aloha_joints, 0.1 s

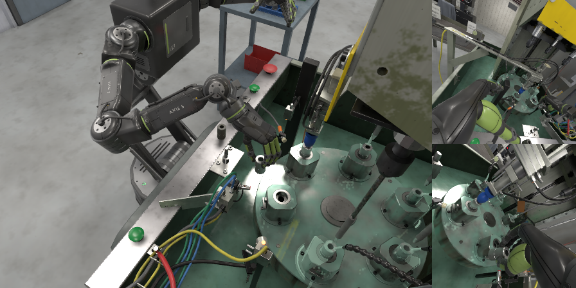R joints 70 56 -51 105 49 -78 21, 577 -311 1057, 24 -25 -94, 95 25 18, 21, tips 16 30 124, 21 63 125, 4 67 125, -12 59 122, -28 61 109. L joints 80 46 -33 133 73 -87 117, 404 75 1237, 17 -85 -50, -96 -26 10, 96, tips 15 12 123, 21 -106 124, 4 -106 125, -13 -107 122, -28 -104 102. Torso joints 405. Camera 728 -820 1719, -32 56 -76, 86 51 2
[1.389, 0.804, -0.575, 2.320, 1.279, -1.516, 2.044, 1.00, 0.015, 0.012, 0.123, 0.021, -0.106, 0.124, 0.004, -0.106, 0.125, -0.013, -0.107, 0.122, -0.028, -0.104, 0.102, 1.223, 0.976, -0.895, 1.830, 0.848, -1.355, 0.364, 0.21, 0.016, 0.030, 0.124, 0.021, 0.063, 0.125, 0.004, 0.067, 0.125, -0.012, 0.059, 0.122, -0.028, 0.061, 0.109, 0.405]

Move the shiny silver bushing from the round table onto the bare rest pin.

[1.388, 0.803, -0.576, 2.318, 1.278, -1.516, 2.042, 1.00, 0.015, 0.012, 0.123, 0.021, -0.106, 0.124, 0.004, -0.106, 0.125, -0.013, -0.107, 0.122, -0.028, -0.104, 0.102, 1.179, 1.075, -0.867, 2.017, 0.918, -1.362, 0.399, 0.06, 0.017, 0.047, 0.118, 0.020, 0.051, 0.122, 0.004, 0.059, 0.123, -0.012, 0.059, 0.122, -0.027, 0.060, 0.109, 0.405]
